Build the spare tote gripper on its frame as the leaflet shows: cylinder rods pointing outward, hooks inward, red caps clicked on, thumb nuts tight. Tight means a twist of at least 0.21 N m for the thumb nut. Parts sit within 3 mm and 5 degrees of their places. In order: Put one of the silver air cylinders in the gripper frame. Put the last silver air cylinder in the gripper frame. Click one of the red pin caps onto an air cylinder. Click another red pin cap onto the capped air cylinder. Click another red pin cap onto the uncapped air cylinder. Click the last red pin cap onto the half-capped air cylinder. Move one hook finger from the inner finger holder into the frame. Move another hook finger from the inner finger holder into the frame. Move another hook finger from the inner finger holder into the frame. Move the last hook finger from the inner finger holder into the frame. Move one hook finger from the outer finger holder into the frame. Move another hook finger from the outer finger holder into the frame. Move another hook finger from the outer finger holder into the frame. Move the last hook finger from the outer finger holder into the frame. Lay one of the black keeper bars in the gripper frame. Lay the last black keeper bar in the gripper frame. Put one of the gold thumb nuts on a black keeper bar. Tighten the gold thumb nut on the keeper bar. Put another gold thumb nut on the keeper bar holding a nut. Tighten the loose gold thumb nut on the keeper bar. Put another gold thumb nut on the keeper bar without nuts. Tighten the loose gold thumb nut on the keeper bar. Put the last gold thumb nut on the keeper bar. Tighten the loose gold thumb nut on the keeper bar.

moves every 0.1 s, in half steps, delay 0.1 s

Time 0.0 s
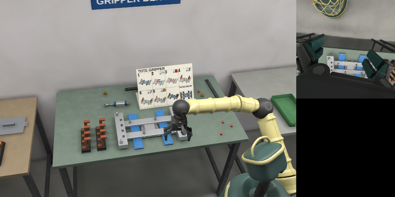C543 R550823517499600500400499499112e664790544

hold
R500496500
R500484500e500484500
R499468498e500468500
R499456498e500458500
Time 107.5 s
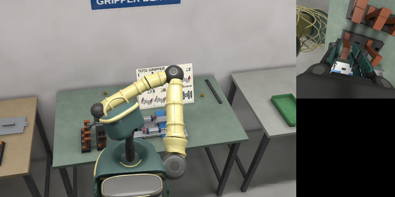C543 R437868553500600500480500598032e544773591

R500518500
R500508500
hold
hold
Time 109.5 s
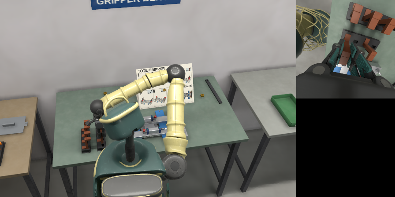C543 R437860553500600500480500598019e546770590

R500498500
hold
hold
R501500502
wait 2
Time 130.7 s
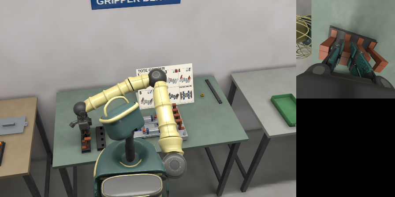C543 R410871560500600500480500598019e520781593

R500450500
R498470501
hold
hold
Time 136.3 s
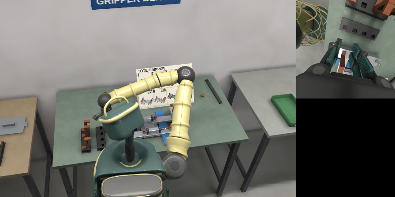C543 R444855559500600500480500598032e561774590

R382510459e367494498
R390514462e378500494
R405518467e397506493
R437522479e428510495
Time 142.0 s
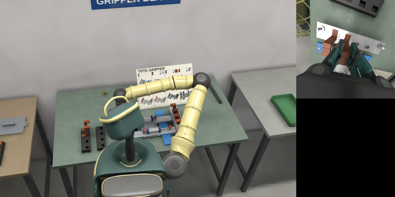C543 R467862579500600500480500598019e584783589

R500520500
R499510498
R499504498
hold
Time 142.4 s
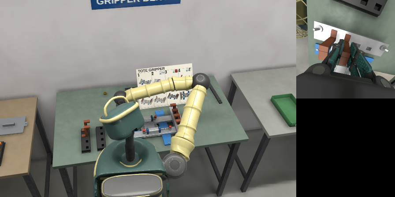C543 R467867579500600500480500598019e584785590

hold
R500500500500500500514
R500500500500500500513
hold
hold
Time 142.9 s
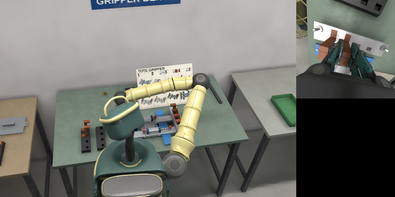C543 R467867579500600500480500598031e584785590

hold
hold
hold
R500494500
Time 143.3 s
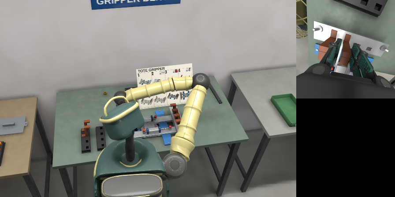C543 R467867579500600500480500598032e584785590

R500466500e502490493
R495434498e504476488
R473424495
R444432493
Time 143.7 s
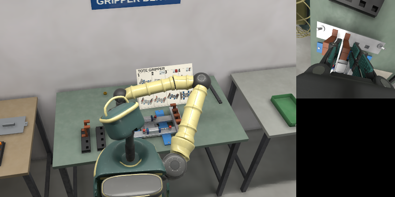C543 R467859579500600500480500598032e585782588

R411458490
R386484487
R377506484
R375516485e370502518
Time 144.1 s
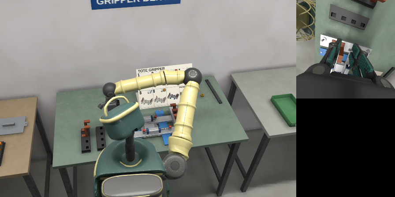C543 R450849577500600500480500598032e567775590

R377522484e373510515
R381528485e379512509
R391532487e390514503
R406534488e406518501
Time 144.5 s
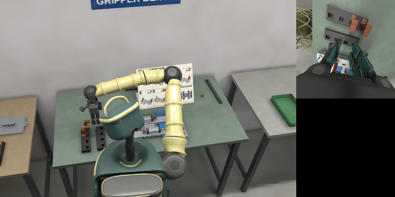C543 R423853574501600500480501598032e538776593

R437532491e434518501
R466528495
R487516499
hold
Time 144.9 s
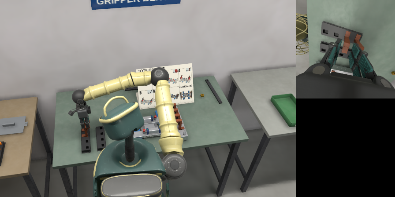C543 R408860572501600500480501598032e523779593

hold
R500500500
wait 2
R500524500
R500546500
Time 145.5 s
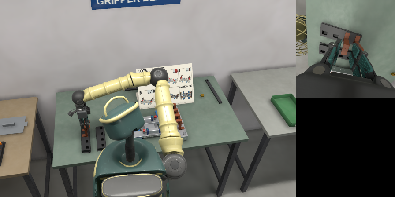C543 R408861572500600500480500598032e523780593

R500550500500498500500
R500540500
R499528498
R500518500
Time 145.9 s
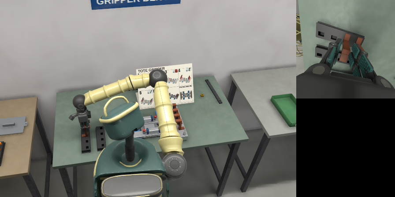C543 R408870572500600500479500598032e521784595

R500508500
hold
hold
R500500500500500500478
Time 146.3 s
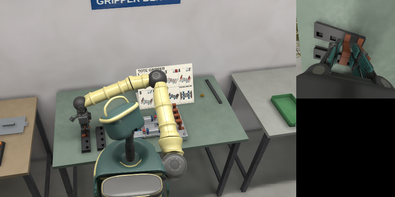C543 R408873572500600500479500598032e521785595

hold
hold
hold
hold
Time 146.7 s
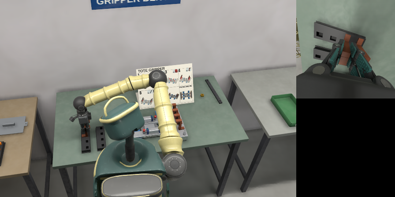C543 R408873572500600500479500598019e521785595

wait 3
R499472498
R499446498
R500440500
R500450500
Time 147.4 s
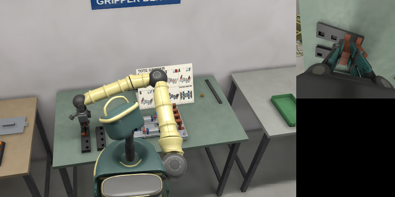C543 R408867572500600500479500598019e522782594

R500472500
R500490500
hold
hold
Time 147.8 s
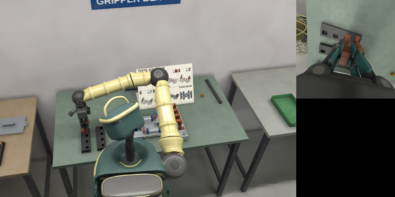C543 R408860572500600500479500598019e523779593

R531496510
R566492522
R593488532
R605488536
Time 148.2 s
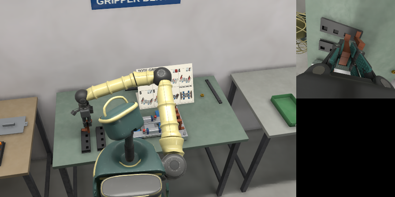C543 R414859575500600500479500598019e530779594

R610488538499502498500
R612488537e618508496
R615490538
R610494538
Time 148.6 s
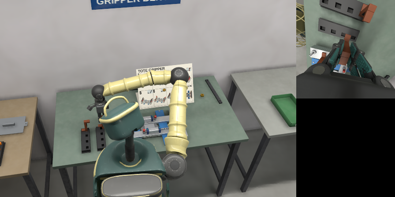C543 R438857582499600500480500598019e556779594

R598498534
R583504529
R556514520
R532518512
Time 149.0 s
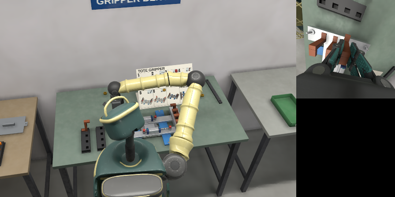C543 R460857590499600500480500598019e578782590

R512510504
R502502499
hold
hold
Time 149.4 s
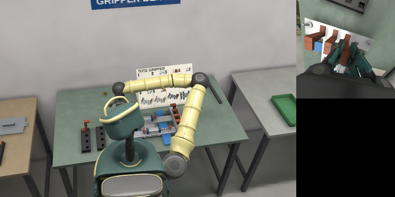C543 R465859591500600500480500598019e582783589

hold
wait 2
R500504500
R500510500
R500514500
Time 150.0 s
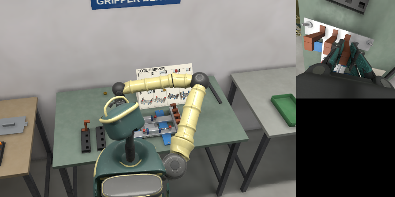C543 R465860591500600500480500598019e582783589

R500516500
R500520500
R500524500
R500518500
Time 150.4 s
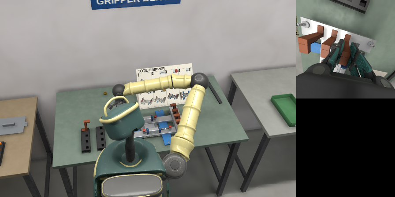C543 R465864591500600500480500598019e582785590

R500510500e502512506
R499504498
hold
hold
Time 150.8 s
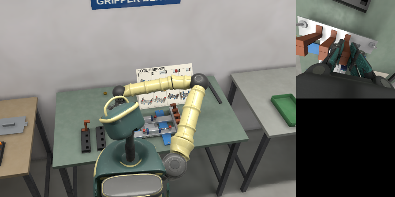C543 R465866591500600500480500598019e582787591

R500502500500500500515
R500502500500500500513
hold
hold
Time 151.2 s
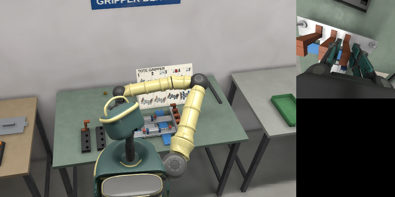C543 R465867591500600500480500598032e582787591

hold
hold
hold
hold
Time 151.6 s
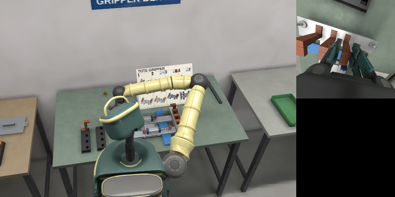C543 R465867591500600500480500598032e582787591

hold
hold
R498464501
R494430500
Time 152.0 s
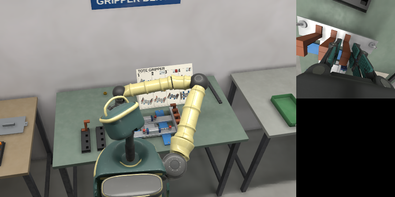C543 R465866591500600500480500598032e582787591

R474420495
R447434490
R413460490
R386484487e388486520
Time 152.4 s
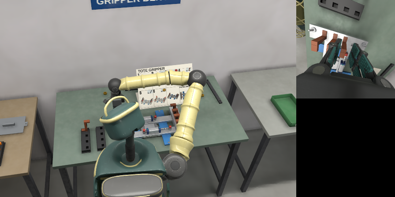C543 R457850590500600500480500598032e577779589

R375504485
R377516486
R377522486
R379528485
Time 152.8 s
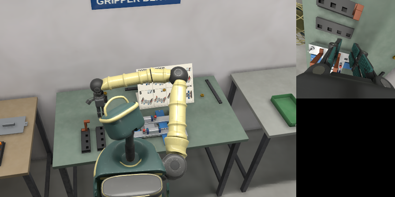C543 R430851588501600500480500598032e551777593

R390532486
R408534487
R439532491
R466528495
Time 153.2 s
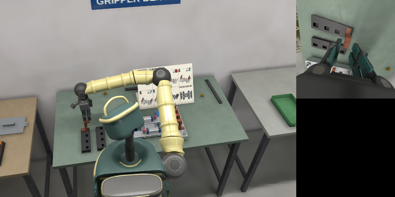C543 R408858585501600500480500598032e526780594

R487516500
hold
hold
hold
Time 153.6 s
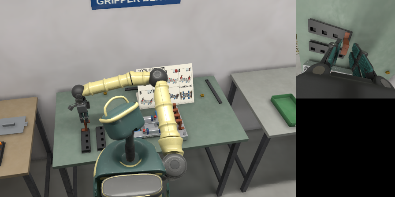C543 R405860585500600500480500598032e522782594

hold
R502524499
R502546499
R501550502
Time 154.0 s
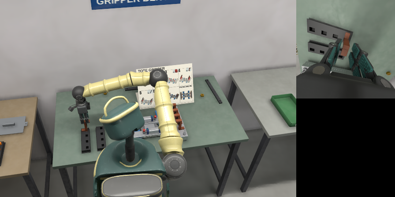C543 R405864584500600500480500598032e522782594

R501540502
R501528497
R499518498
R500508500
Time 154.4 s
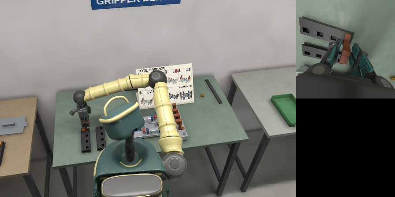C543 R405872585500600500480500598032e521786596

R500502500
R500500500500498500478
hold
hold
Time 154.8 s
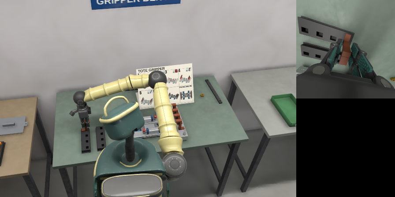C543 R405873585500600500479500598020e521787596

hold
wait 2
R500472500
R500446500
R501440497
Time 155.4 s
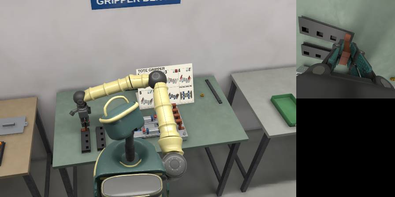C543 R405871585500600500479500598019e521786596

R499450498
R498470501
hold
hold
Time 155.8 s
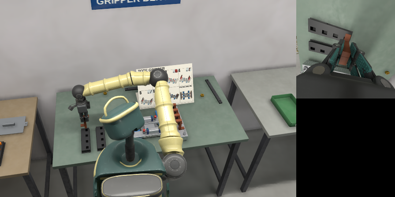C543 R405860585500600500479500598019e522781594

hold
R532496512
R566492522
R593488532
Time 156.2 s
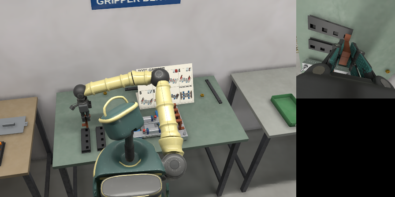C543 R410860586500600500479500598019e525781594

R607486535
R609486536e614504502
R612488537499502498500
R613492539
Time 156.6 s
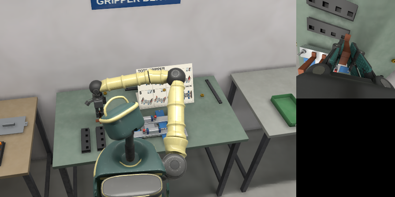C543 R433857594499600500479500598019e548781595

R610492538
R600498533
R583504529
R556512520
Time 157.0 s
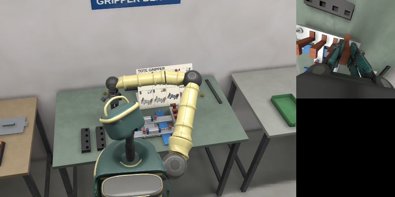C543 R456857601499600500480500598019e572782592

R531516510
R512512504
hold
hold
